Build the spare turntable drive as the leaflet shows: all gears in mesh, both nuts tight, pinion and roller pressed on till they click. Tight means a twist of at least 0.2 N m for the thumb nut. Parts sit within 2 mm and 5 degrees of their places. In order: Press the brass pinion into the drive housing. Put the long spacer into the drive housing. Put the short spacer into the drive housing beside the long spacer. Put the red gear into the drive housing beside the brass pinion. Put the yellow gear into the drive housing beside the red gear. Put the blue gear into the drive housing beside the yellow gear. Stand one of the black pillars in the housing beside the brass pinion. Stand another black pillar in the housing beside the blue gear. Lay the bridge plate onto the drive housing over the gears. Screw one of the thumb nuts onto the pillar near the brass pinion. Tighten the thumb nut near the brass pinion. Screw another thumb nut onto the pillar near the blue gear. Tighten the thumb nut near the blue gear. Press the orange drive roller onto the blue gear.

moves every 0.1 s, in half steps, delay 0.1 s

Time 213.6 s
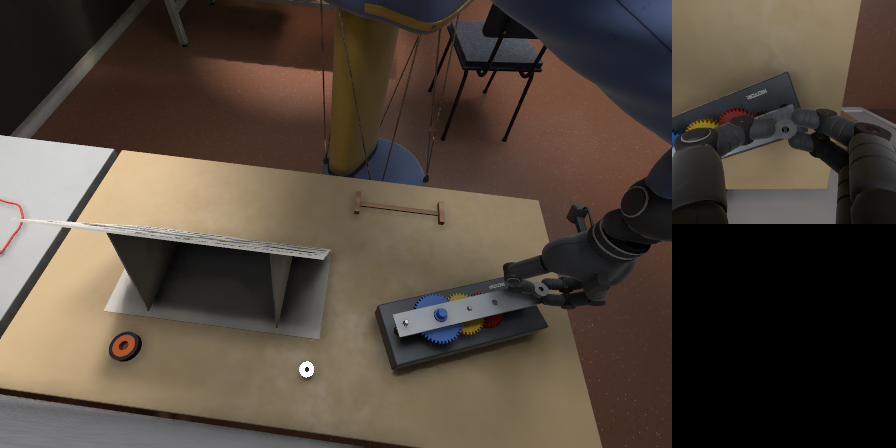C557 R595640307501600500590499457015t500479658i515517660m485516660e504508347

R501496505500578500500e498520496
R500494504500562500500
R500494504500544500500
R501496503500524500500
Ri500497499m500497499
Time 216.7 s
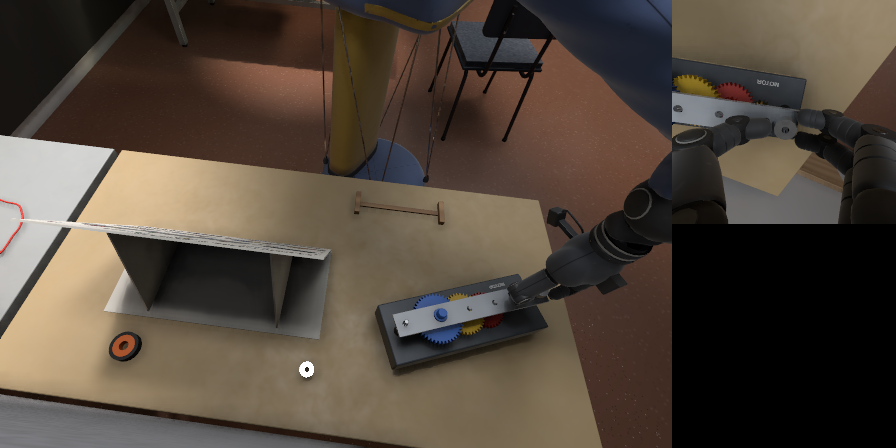C557 R596641307500600501587500549027t500474658i515524660m485524660e507502347

R499496502500402500500e521482500
R501496503500402500500
R501496503500404500500
R501494503499404502500
R501496503500400500500e525480501
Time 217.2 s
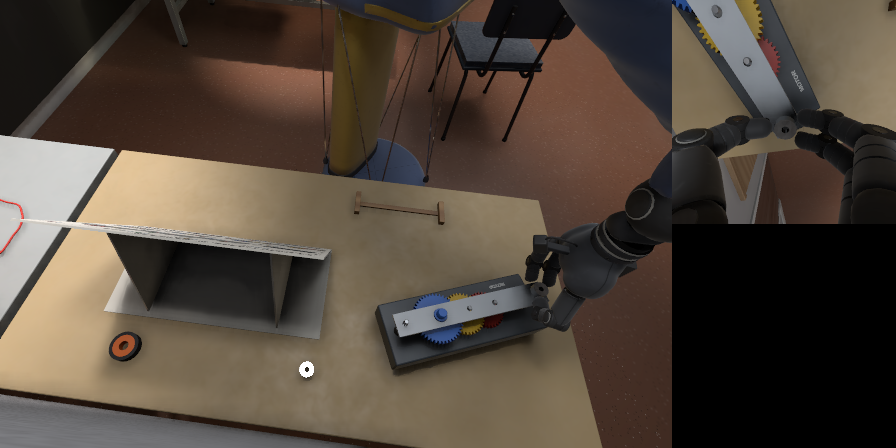C557 R596640307499600500514500599027t500474658i515524660m485524660e513495348

R501496503500398500500
R499496502500398500500
R501496503498398499500
R501496505500400500500
R500496504500400500500
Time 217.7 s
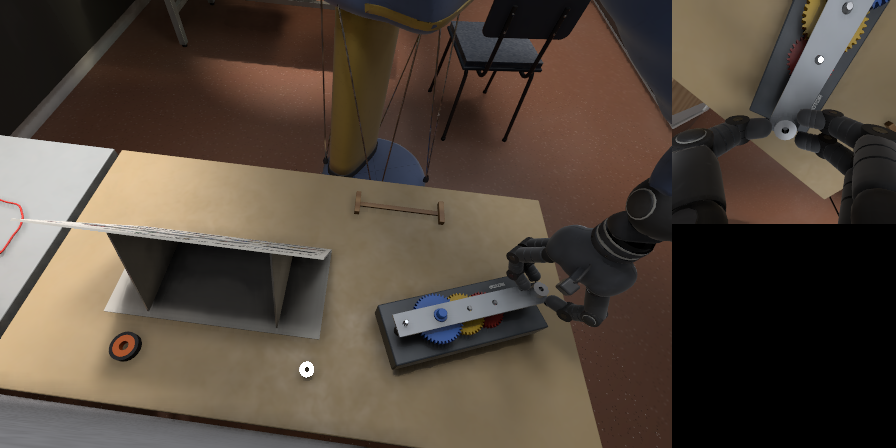C557 R596640307499600500421499561027t500474658i515524660m485524660e520486350

R501494503500398500500
R500496504500398500500
R500496504501398498500
R498496503501398498500
R498496503500400500500
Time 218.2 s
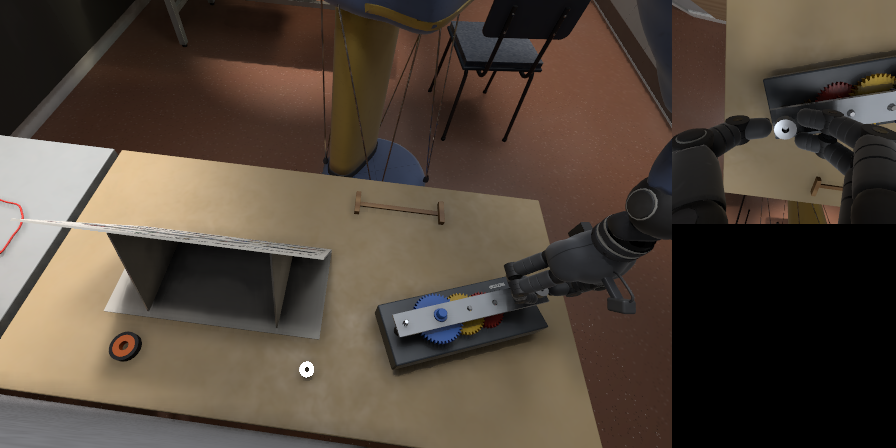C557 R596640307500600500402500479027t500474658i515524660m485524660e530476354

R500496504500404500500
R500496504500410500500
R498496503500424500500e529490505
R498496503500442500500
R496498502500464500500
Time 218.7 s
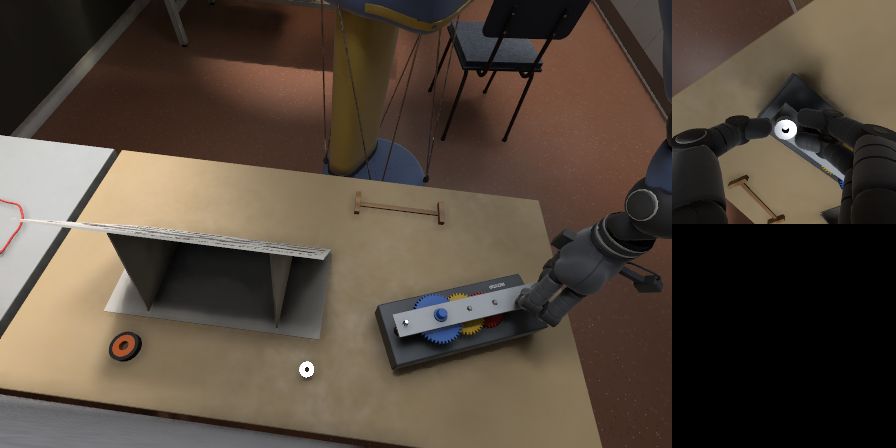C557 R596640308499600499447499415027t500474658i515524660m485524660e539470357

R498496503500484500500
hold
hold
hold
R501496503t500507500i500495500m500495500
hold
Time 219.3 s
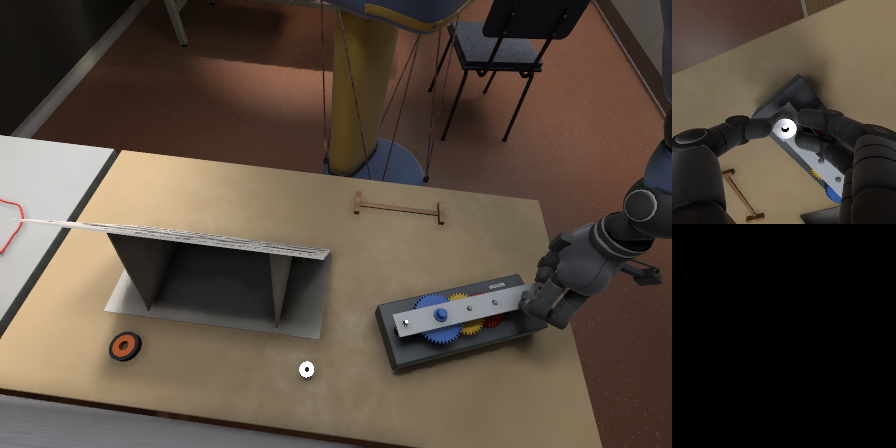C557 R596640308499600500450499413025t500475658i515523660m485524660e540469357

R502498501m500495500
Rt500498500i500495500m500495500
Ri500495500m500495500
Ri500495500m500499500
Ri500495500m500501500
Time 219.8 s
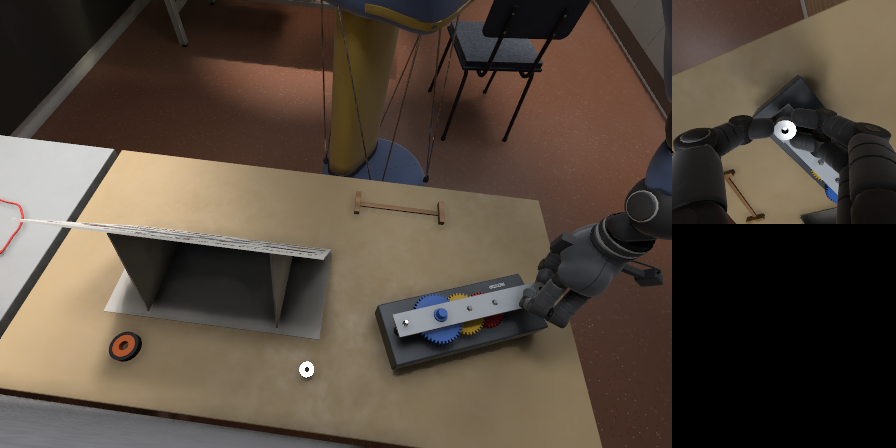C557 R596641307499600500450499413017t500477659i515515660m485518660e540469357

R500496504t500502499i500500499m500499499
Rt500504499i500499499m500497499
Rt500504498
Rt500503499i500498499
Ri500497499
Rt500503499i500496499m500497499
hold
R501496503498506499500
R501496503498522499500m500497499
R501496503500542500500
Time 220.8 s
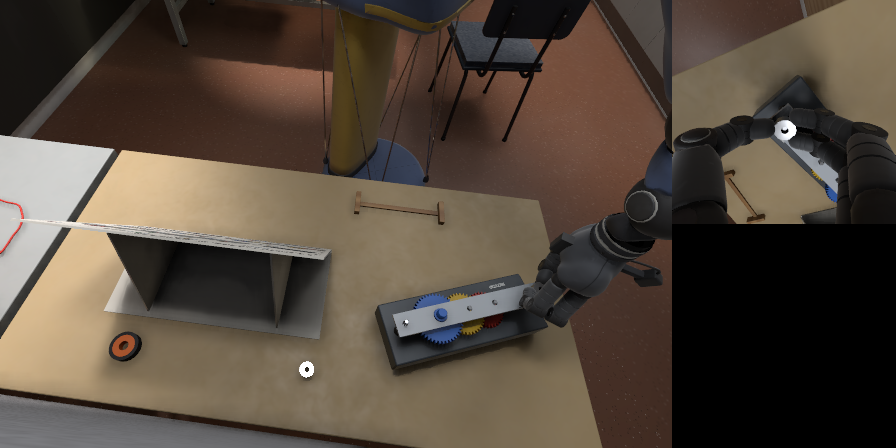C557 R596641308500600499444499417014t500479658i515515660m485516660e539470357

R501496503500560500500
R501496503500574500500t500503499
R501496503500586500500t500504498i500497498m500496498
R501496503500592500500
R501496503500594500500t500504498i500496498
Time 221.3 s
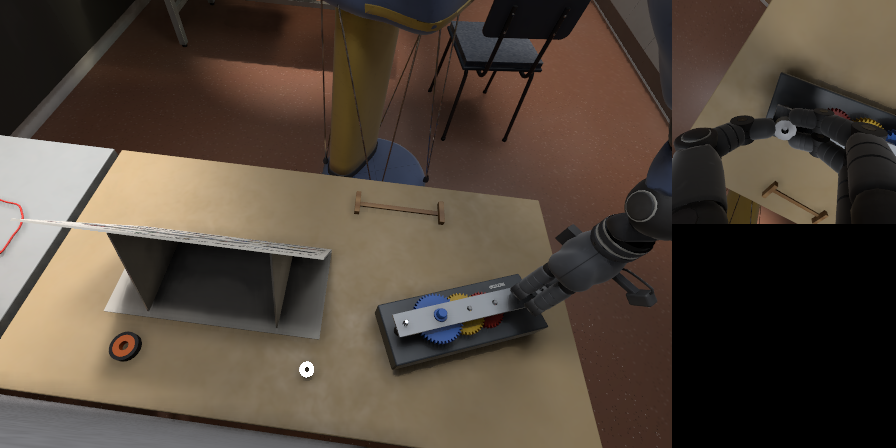C557 R596641307499600500406499466013t500479658i515515660m485516660e530476354

R501496503500596500500
R501496503500596500500
R501496503500594500500
R499496502500594500500
R499496502500594500500
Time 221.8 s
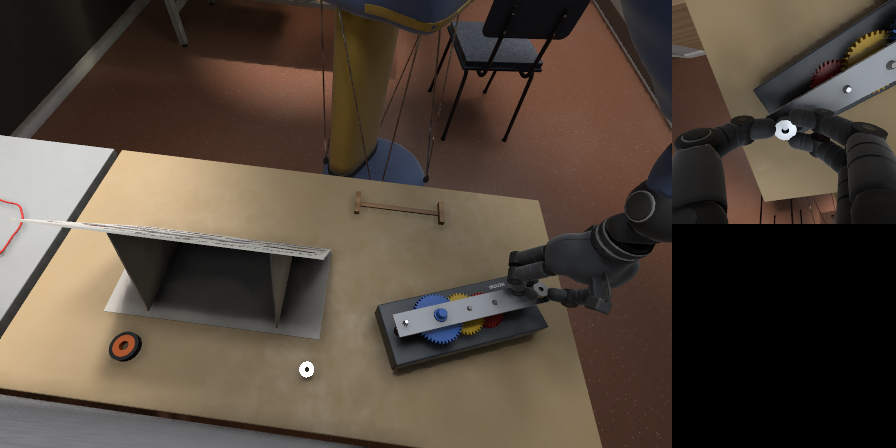C557 R596641307500600501415500552013t500480658i515515660m485516660e520486351

R501496503500594500500
R501496503500594500500
R501496503500594500500
R501496503500594500500
R501496503500594500500
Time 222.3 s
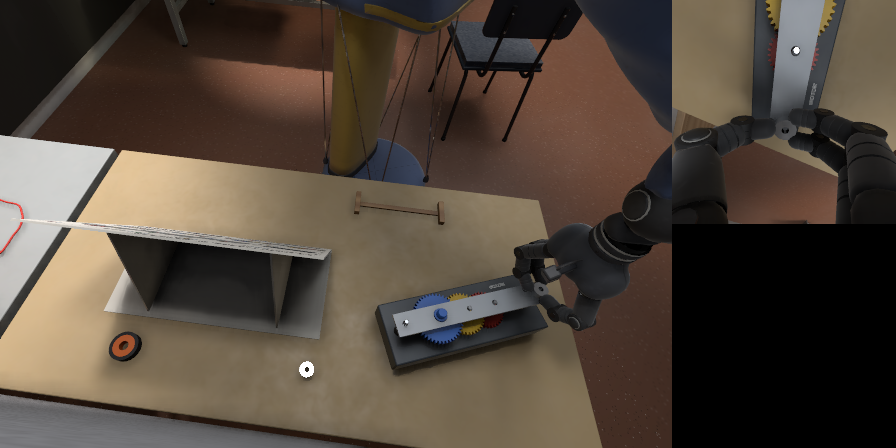C557 R596641307501600501496499600013t500480658i515515660m485516660e512494349

R501496503502596501500e484536491
R501496503502596501500
R501496503500594500500
R500494504500594500500
R500494504500594500500
